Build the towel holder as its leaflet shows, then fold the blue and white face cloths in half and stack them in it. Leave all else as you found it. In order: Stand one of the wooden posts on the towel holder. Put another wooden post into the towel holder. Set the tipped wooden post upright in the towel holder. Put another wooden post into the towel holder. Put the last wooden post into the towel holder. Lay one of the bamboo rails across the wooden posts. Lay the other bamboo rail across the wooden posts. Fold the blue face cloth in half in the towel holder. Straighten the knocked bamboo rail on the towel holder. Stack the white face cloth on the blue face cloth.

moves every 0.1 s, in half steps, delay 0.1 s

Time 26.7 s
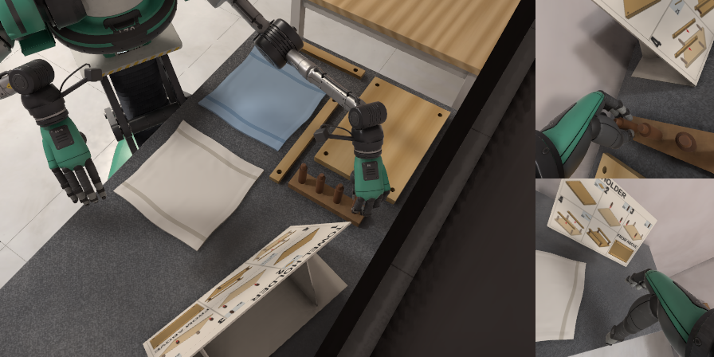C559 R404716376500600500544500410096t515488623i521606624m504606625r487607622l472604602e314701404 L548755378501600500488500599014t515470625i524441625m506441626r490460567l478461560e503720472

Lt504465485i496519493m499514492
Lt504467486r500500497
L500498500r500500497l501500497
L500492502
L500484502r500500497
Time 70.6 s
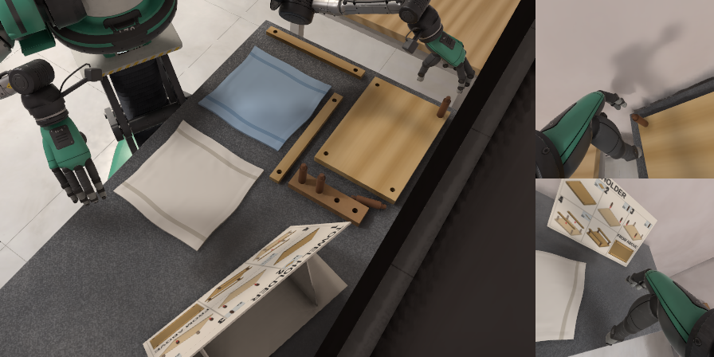C559 R404716376500600500544500410096t515488623i521606624m504606625r487607622l472604602e314701404 L605735453507600498408507539076t516497624i524407625m506406625r490459566l479461559e518722511

Lt499487500i500512500m500512500
Lt500485500i500513500m500512500
Lt500488500i500513500m500512500
Lt500497500i500511500m500512500
Lt500499500i500505500m500505500
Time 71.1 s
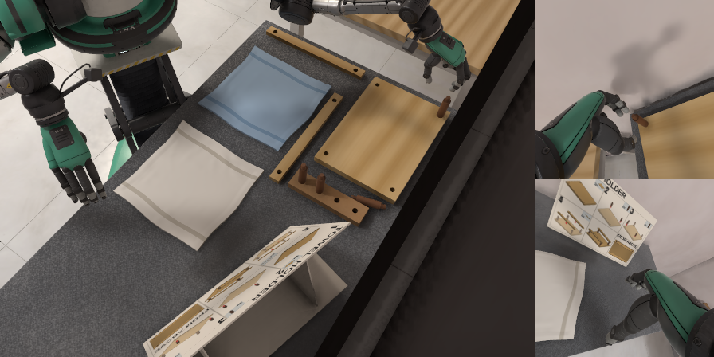C559 R404716376500600500544500410096t515488623i521606624m504606625r487607622l472604602e314701404 L605735453507600498408507539041t515480624i524425625m506424625r490459566l479461559e518722511

Lt500498500i500504500m500505500
hold
Lt500499500m500502500
Li500500501
Lt500498500i500501500m500501500
Lt500499500i500499500m501500500
Li500500499m501500500
L504502498500500502500m500499500
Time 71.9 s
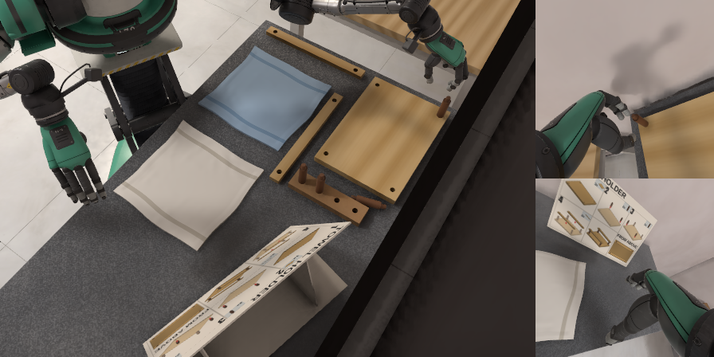C559 R404716376500600500544500410096t515488623i521606624m504606625r487607622l472604602e314701404 L605735453507600498408507539034t515478624i524429625m507429625r490459566l479461559e518722511

L508508493502500504500m499500500
L515514489502500506500
L521516487502500506500i500500501
L523520486502500506500
L519524487502500506500
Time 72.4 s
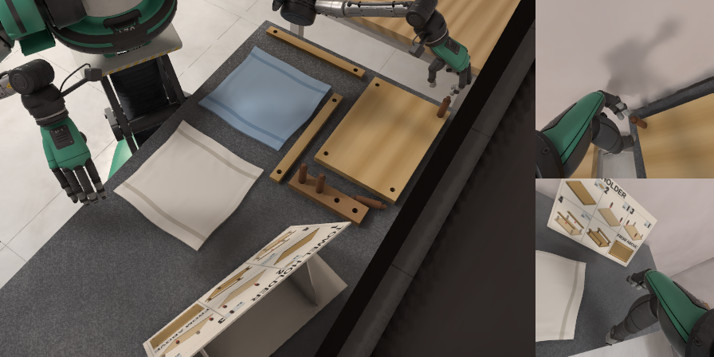C559 R404716376500600500544500410096t515488623i521606624m504606625r487607622l472604602e314701404 L609738451502600499408502539035t515478624i524428625m506428625r490459566l479461559e519718505

L515530489
L510532493
L506534496
L504534498
L504530498
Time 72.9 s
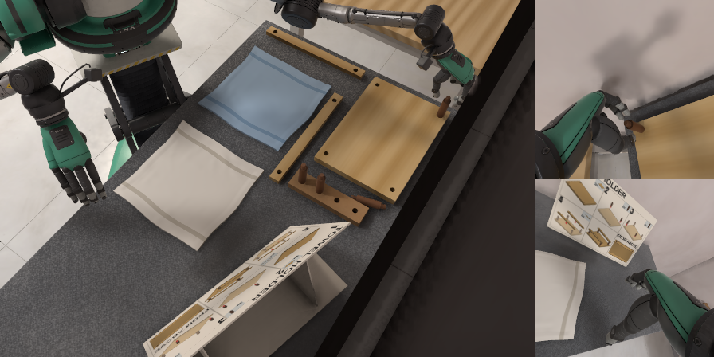C559 R404716376500600500544500410096t515488623i521606624m504606625r487607622l472604602e314701404 L612747449500600500408500539034t515478624i524428626m506428625r490459566l479461559e519717502

L502524500
L500518500
L500514500
hold
L500502502
